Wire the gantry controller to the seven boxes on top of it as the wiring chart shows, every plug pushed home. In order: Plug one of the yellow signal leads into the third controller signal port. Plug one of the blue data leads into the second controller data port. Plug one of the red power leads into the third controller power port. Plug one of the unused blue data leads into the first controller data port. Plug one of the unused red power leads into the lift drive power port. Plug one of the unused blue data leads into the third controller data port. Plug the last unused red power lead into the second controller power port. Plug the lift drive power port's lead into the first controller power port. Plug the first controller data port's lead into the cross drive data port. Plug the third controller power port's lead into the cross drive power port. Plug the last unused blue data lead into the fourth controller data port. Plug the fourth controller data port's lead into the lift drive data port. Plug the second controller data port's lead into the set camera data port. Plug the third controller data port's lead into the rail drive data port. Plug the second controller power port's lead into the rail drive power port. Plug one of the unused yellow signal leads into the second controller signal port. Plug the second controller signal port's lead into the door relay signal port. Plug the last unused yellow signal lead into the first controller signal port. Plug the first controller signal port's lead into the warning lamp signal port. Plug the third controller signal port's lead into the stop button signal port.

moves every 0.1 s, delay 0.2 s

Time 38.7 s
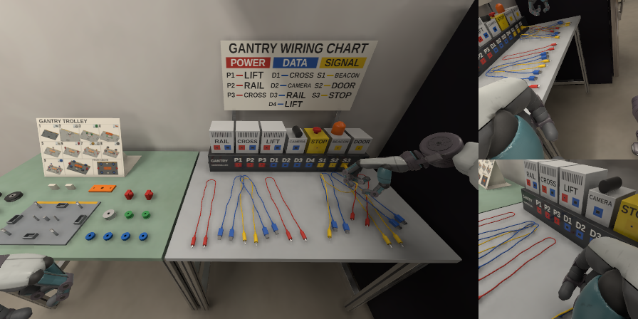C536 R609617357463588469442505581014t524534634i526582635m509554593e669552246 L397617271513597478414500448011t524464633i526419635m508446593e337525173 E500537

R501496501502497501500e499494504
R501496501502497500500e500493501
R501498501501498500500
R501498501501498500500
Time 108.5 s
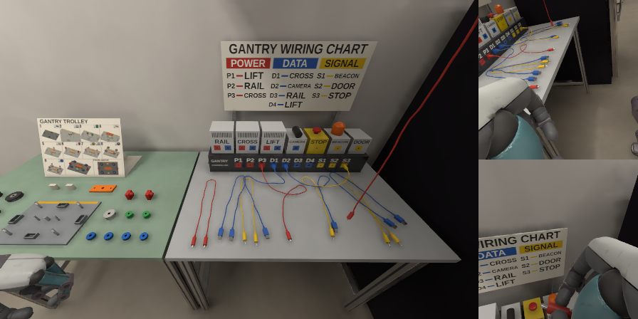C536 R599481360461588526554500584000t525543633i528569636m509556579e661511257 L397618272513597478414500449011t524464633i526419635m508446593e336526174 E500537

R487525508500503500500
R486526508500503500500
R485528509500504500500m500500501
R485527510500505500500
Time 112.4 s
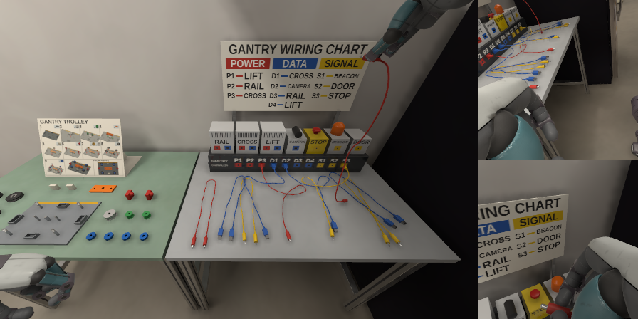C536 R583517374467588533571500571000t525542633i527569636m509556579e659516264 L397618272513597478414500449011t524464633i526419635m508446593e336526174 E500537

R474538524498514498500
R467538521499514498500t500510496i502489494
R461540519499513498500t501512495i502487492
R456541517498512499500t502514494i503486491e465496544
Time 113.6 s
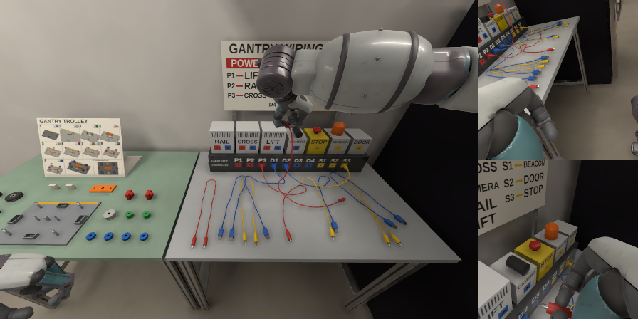C536 R541572388491592537597500524000t525543633i527569636m509556579e622518309 L397618272513597478414500449011t524464633i526419635m508446593e336526173 E500537

R490562499497509500500i502490493e479531518
R491559511498509500500t500507497i500491495e476530518
R492556519498508499500e476530517
R493546526499507500500t501509496i502490494m500500501e475526515
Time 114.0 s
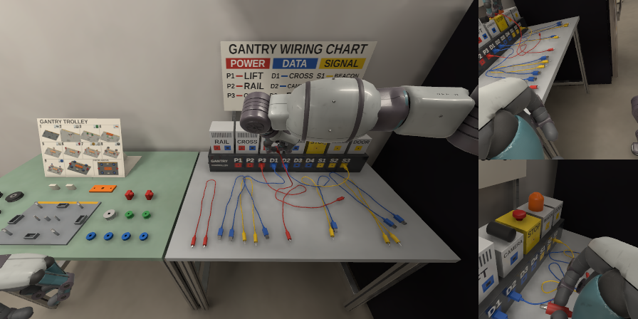C536 R536597385496593536599500510000t525542633i528569635m509556578e614530317 L397618272513597478414500449011t524464633i526419635m508446593e336526174 E500537

R494535530499506500500t501511495i502488493e475521513
R497522534500504500500t502513494i503487491e479513510
R499516534500502500500t502514493i503485490e481509509
R501507532t502516492i504483489e486504506
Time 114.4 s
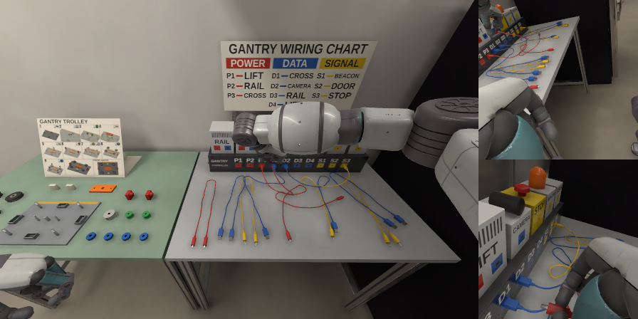C536 R534616398501594534600499499000t525542633i527569636m509556579e600542324 L397618272513597478414500449011t524464633i526419635m508446593e336526174 E500537

R502502528t502517491e489502504
R503501524e491501503
R501501520501500500500t502517492e491501503
R501500515
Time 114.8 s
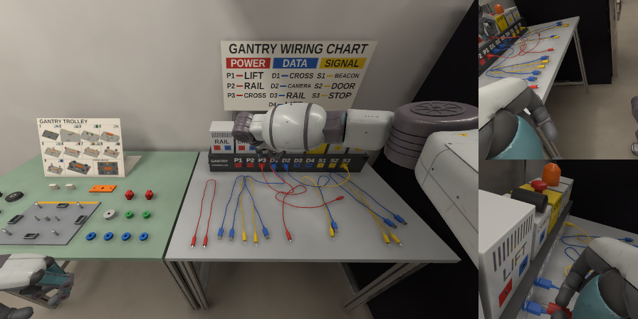C536 R534619410501594533600500498000t525542633i527569635m509556579e595544327 L397618272513597478414500449011t524464633i526419635m508446593e336526174 E500537

R500499510
Rt501513494i503486491m500500499
R500499501t501509496i502490493
Rt501507497i502492495
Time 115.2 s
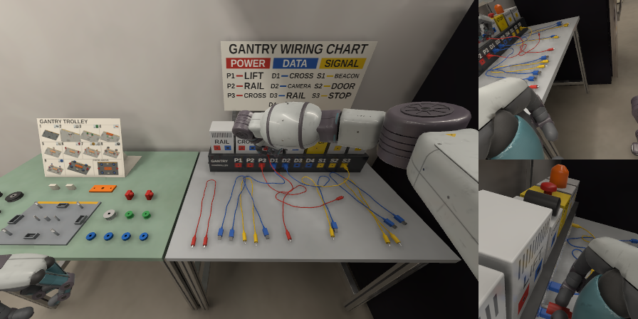C536 R534619414501594534600499498000t525542633i527569636m509556578e592544328 L397618272513597478414500449011t524464633i526419635m508446593e336526174 E500537

hold
hold
hold
hold
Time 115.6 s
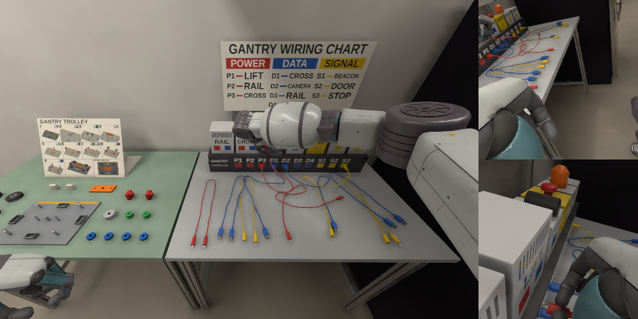C536 R534619414501594534600499498000t525542633i528569636m509556578e592544328 L397618272513597478414500449011t524464633i526419635m508446593e336526174 E500537

R500499503499501501500
R499498507498503501500
R498497510497503500500
R498498510498503500500
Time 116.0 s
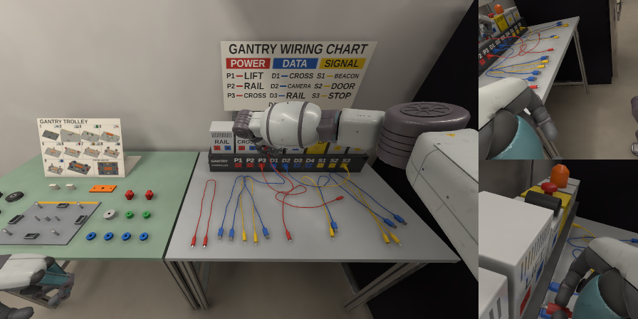C536 R534619416501594533600500496000t525542633i528569636m509556578e591544328 L397618272513597478414500449011t524464633i526419635m508446593e336526174 E500537

R500499509499502500500
R500500508
R500500507
R500500506
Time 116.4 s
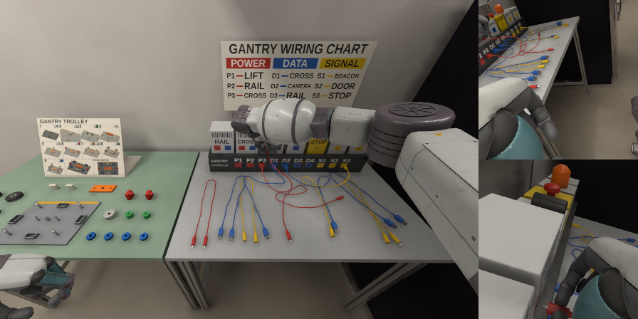C536 R534618419502595530600500494000t525542633i528569636m509556578e588545329 L397618272513597478414500449011t524464633i526419635m508446593e336526174 E500537

hold
Rt501509497i501489494m500500501
Rt502510495i502488492
Rt502512494i503486491
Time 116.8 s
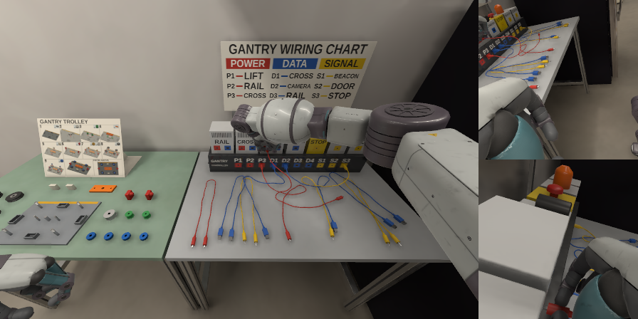C536 R534618421502595531600500493000t524542633i528569636m509556578e586545330 L397618272513597478414500449011t524464633i526419635m508446593e336526174 E500537

Rt502510495i503488492
Rt502514493i503486492
R499500503t502516492i503484490
R498500506t502517491i501483489
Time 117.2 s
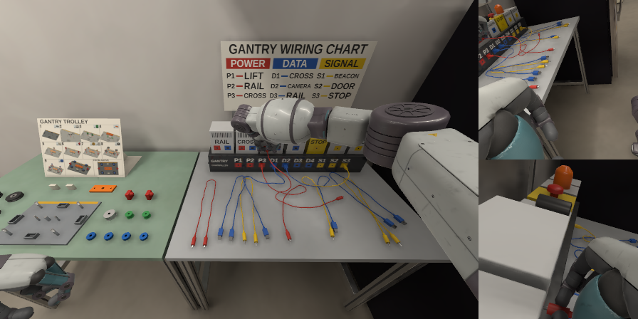C536 R534618421502595531600500493000t525542633i528569636m509556579e586545330 L397618272513597478414500449011t524464633i526419635m508446593e336526174 E500537

R497500508
R497501508
R499500509
R499500510
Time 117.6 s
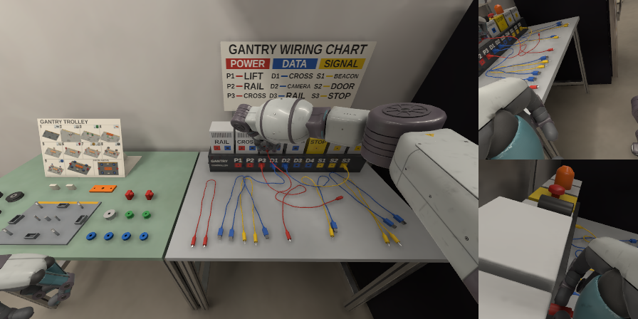C536 R534618423502595531600500493000t522543632i528570636m509556579e584546331 L397618272513597478414500449011t524464633i526419635m508446593e336526174 E500537

R499500512
R499500512
hold
hold
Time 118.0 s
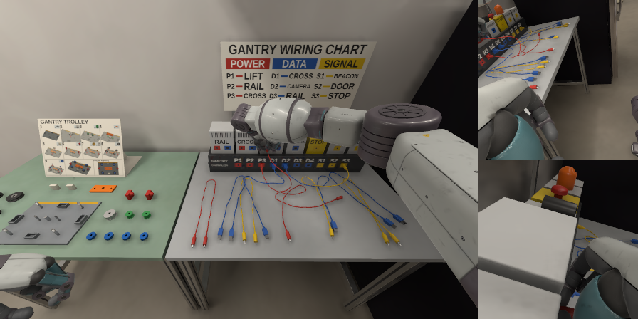C536 R534618425502595531600500493000t521544632i527570636m509556579e583546331 L397618272513597478414500449011t524464633i526419635m508446593e336526174 E500537

hold
R499499506t503508497i502490495
R499500505t500501500i500499500
Rt500499500i500501500
R499500505
Rt500498500i500501500
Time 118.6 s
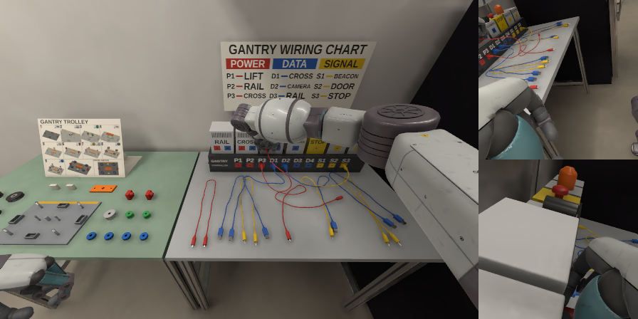C536 R534618425502595531600500493000t521544632i527571637m509556579e583546331 L397618272513597478414500449011t524464633i526419635m508446593e336526174 E500537

Rt500498500i500501500
Rt500495500i500505500m500500501
R501500504t501494501i499509499m500499506
Rt502496501i499509499m500500507
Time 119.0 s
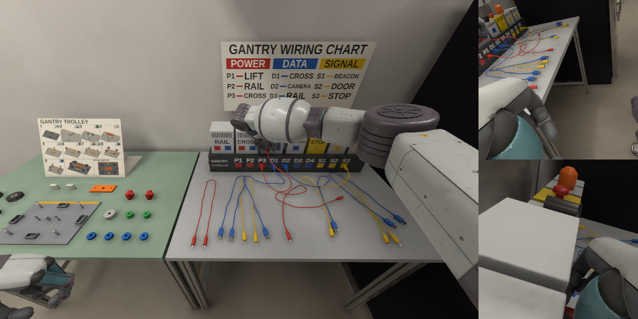C536 R533618425502595531600500493003t521541632i527573636m509556579e583546331 L397618272513597478414500449011t524464633i526419635m508446593e336526174 E500537

Rt502499501i499508499m500500507
R501499502t502500501m500500507
R501496500t503500501i500502500m500499506
R501493497t503502500i500499500m500499505
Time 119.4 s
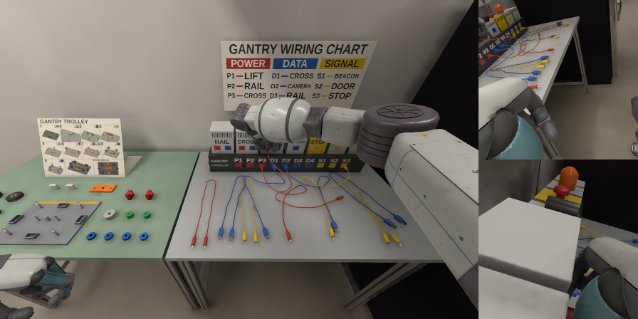C536 R533618425502595531600500494011t522537633i526582635m509555587e583546331 L397618272513597478414500449011t524464633i526419635m508446593e336526174 E500537

R502488489t503505498i501494499m500499500
R502486479t502507497i501493498m500500497
R501485468500499500500t500503498i500496499m500500497e523489493
R498486461499496500500t500496501i500502501m500500501e525488492
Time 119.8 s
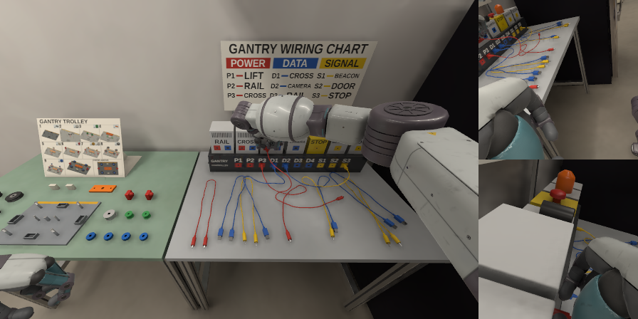C536 R534614420502595531600500494005t525541632i526578634m509554590e587544329 L397618272513597478414500449011t524464633i526419635m508446593e336526173 E500537

R491492456500487500500t499492502i499505502m500500504e531489489
R485500455501477500500t499492502i499505502e535492486
R482506460501471500500e534495485
R481507466501469501500t500498500i500501500e531496485
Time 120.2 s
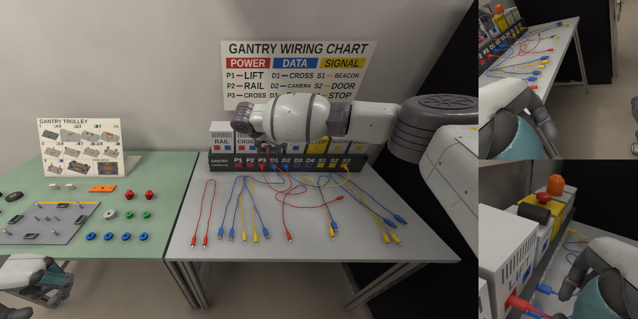C536 R531611403497594533599500512012t524536633i526581635m509554592e600539325 L397617271513597478414500449011t524464633i526419635m508446593e336526173 E500537

R481511470500468501500e529499485
R481511474501467501500e531500483
R482509477501466502500e530500482
R483507478501467503500e533500480
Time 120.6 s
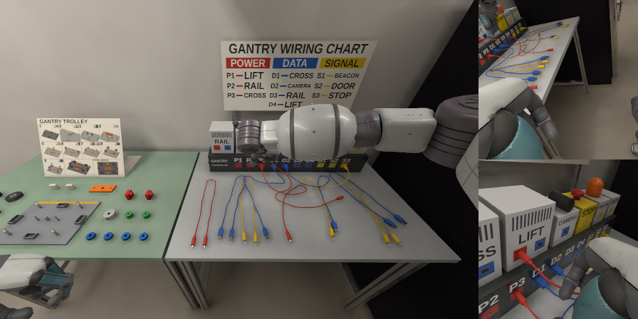C536 R522614390482594529584499555014t524534633i526582635m509554593e612538319 L397618272513597478414500449011t524464633i526419635m508446593e336526173 E500537

R484505479501467503500e530501480
R483505481501467503500e529502480
R483504483500467503500e526502481
R484505485500466503500e523502482
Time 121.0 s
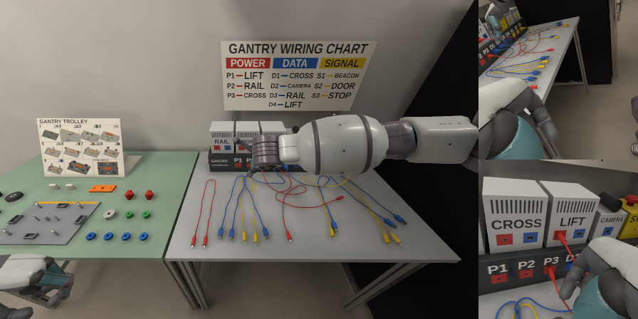C536 R515617382470593520554499584014t524534633i526582635m509554593e621538313 L397618272513597478414500449011t524464633i526419635m508446593e336526173 E500537

R484505488500466503500e520500484
R485506488500467504500e515497487
R484507487500467504500e508494492
R483508487499467503500e501489498
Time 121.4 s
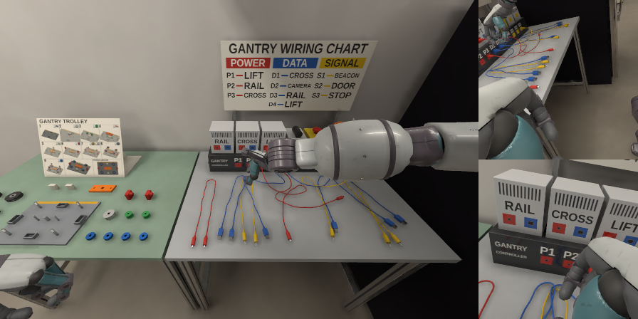C536 R508619374462592503509500600014t524534633i526582635m509554593e630538307 L397617272513597478414500449011t524464633i526419635m508446593e336526173 E500537

R482508487499469503500e492483505
R483508488499471503500e486477509
R486508489499475503500e482476511
R488505492499479502500
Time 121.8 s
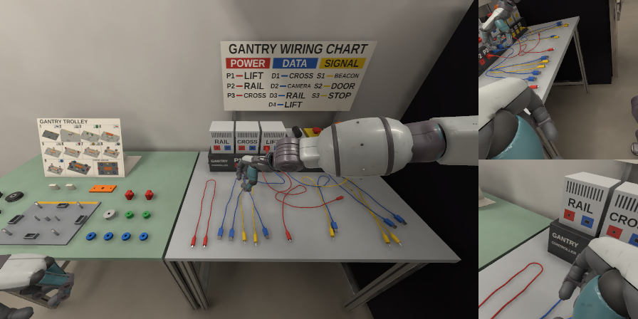C536 R501622368462591485465501593014t524534633i526582635m509554593e630533306 L397618272513597478414500449011t524464633i526419635m508446593e336526173 E500537

R489507492499482502500e490504508
R489507492499482502500e499532505
R488512489499479501500e502550504
R486517486499475501500e495555507
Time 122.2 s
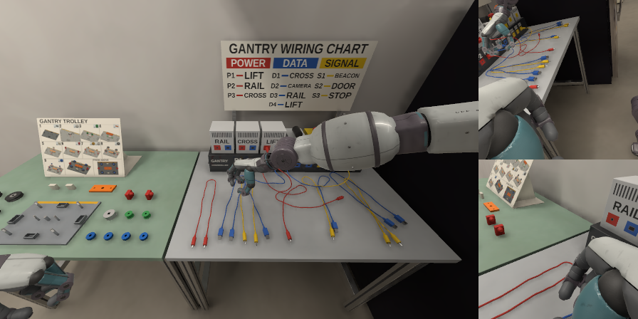C536 R495626363467590472435501576014t524534633i526582635m509554593e624532311 L397618272513597478414500449011t524464633i526419635m508446593e337526174 E500537

R482518484498472502500e487552509
R479520480498470502500e477549513
R479524478498470502500e472543514
R484529479498472501500e470537514
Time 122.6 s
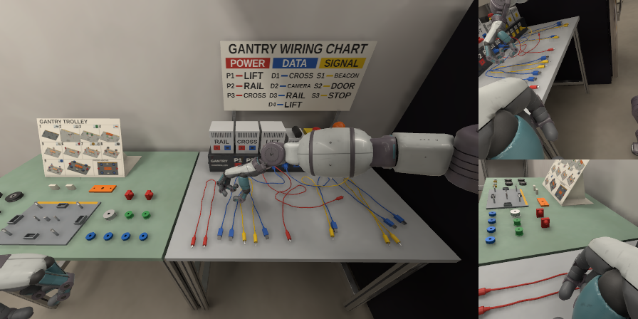C536 R489632356478589460414501551014t524534633i526582635m509554593e621549313 L397618272513597478414500449011t524464633i526419635m508446593e336526174 E500537

R490525484499478501500e475527510
R496518490500487500500
R499509495500494500500
hold
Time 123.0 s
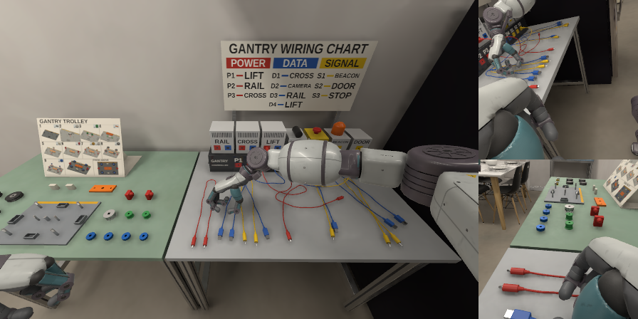C536 R485642348492588454401500517014t524534633i526582635m509554593e610564318 L397618272513597478414500449011t524464633i526419635m508446593e336526173 E500537

hold
hold
hold
R500501495500499500500
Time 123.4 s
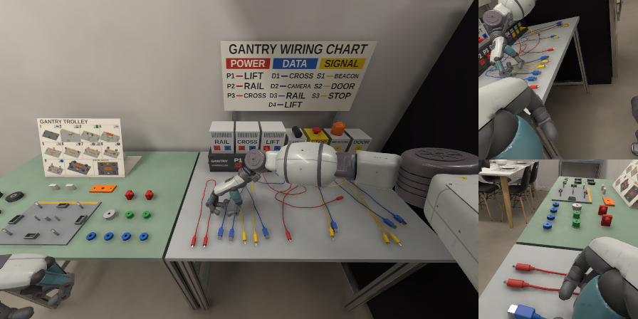C536 R484644347493588453401500514014t524534633i526582635m509554593e608566319 L397618272513597478414500449011t524464633i526419635m508446593e336526174 E500537

R499502487
R496504478500499499500
R494507472501499499500e504498499
R494513477e501502500
R494517487e497507500
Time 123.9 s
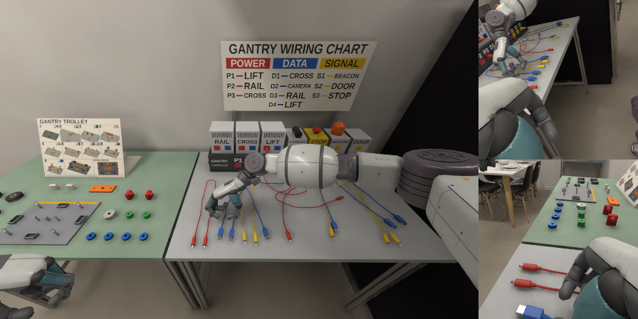C536 R483645341495588453401501512014t524534633i526582635m509554593e609566318 L397618272513597478414500449011t524464633i526419635m508446593e336526174 E500537

R490513495e491508503
R486507500e487505505
R485506501e487505506
R487507501e488505505
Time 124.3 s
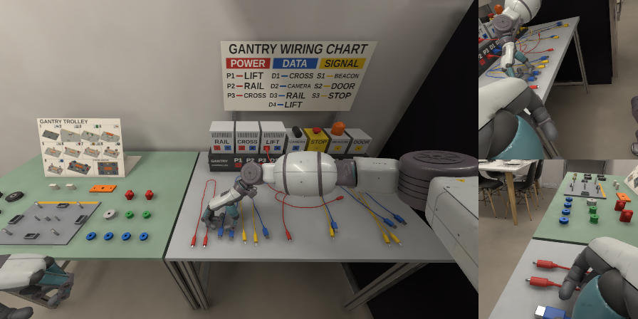C536 R480650335495588454401501512014t524534633i526582635m509554593e606568319 L397618272513597478414500449011t524464633i526419635m508446593e336526173 E500537

R493508500e492506503
R498506502e497504500
R500504501500500501500e499503500
hold
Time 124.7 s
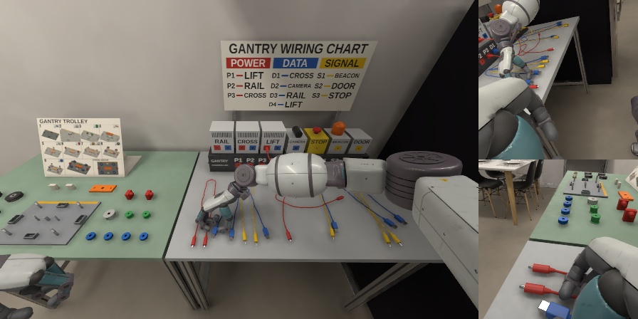C536 R476653336495588454401501512014t524534633i526582635m509554593e603570320 L397618272513597478414500449011t524464633i526419635m508446593e336526173 E500537

hold
Ri499502501
Rt500501500i499500501
R501502500500500499500t500505500i500497501
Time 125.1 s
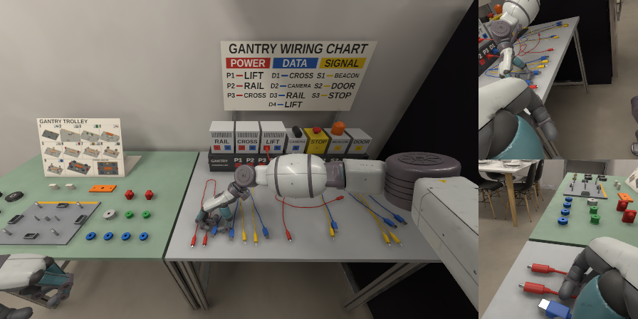C536 R475653336494588454401500512013t524534633i526581634m509554593e603570320 L397617272513597478414500449011t524464633i526419635m508446593e336526173 E500537

R501502501
Ri500496501
Rt500502500i500502500
hold
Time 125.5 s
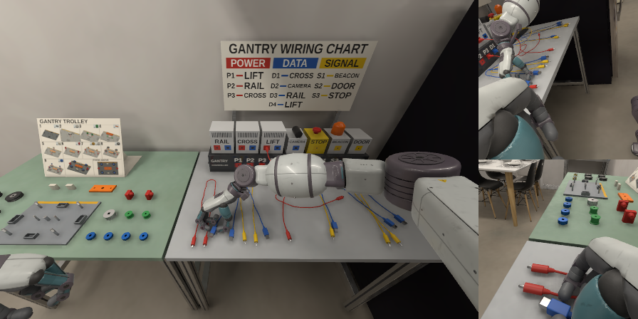C536 R475653336495589454401500511008t524538633i527579635m509554593e603570321 L397617272513597478414500449011t524464633i526419635m508446593e336526173 E500537

Rt499501500
Rt500502500i499502501
Rt500503500
Rt500503500
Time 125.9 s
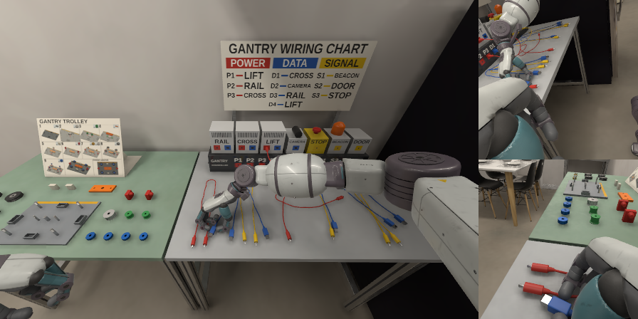C536 R476653336495589454401500511008t524540633i527581634m509554593e603570320 L397617272513597478414500449011t524464633i526419635m508446593e336526173 E500537

Rt500503500
hold
Rt500502500
Rt500502500
